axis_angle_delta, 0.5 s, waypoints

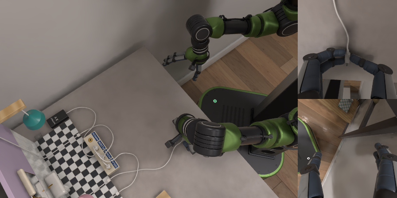R 375 -61 677, 43 18 -88, 90 -14 41, 126, tips 0 -75 146, 12 74 147, -12 74 147. L 318 260 792, -3 1 -100, 70 -71 -3, 8, tips 0 13 129, 12 -12 130, -12 -12 130. Camera 379 499 1684, 9 -37 -92, -98 -20 -2

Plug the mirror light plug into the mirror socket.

right position: 0.0 0.0 0.0
left position: 0.0 0.0 0.1; rotation: 0.86 0.50 0.13 0.2; gripper: 0.5; thumb: 0.0 -0.1 0.0; index: 0.0 0.2 -0.1; middle: 0.0 0.2 -0.1
